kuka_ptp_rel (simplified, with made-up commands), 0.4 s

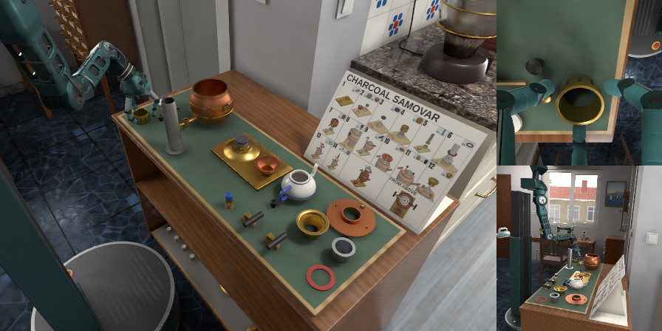R joints -45 8 87 -39 -84 -105, 387 208 45, 0 0 -100, -86 50 0, 70, tips 0 -43 152, 37 22 153, -38 22 152. Torso joints 767. Base. Camera -19 -886 778, 48 57 -67, 77 -64 0

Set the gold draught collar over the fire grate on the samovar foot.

GRIP(54.6)
SET_thumb({thumb_x 0.0, thumb_y 6.1, thumb_z 0.0})
SET_index({index_x -5.1, index_y -3.8, index_z 0.1})
SET_middle({middle_x 4.6, middle_y -2.5, middle_z 0.1})
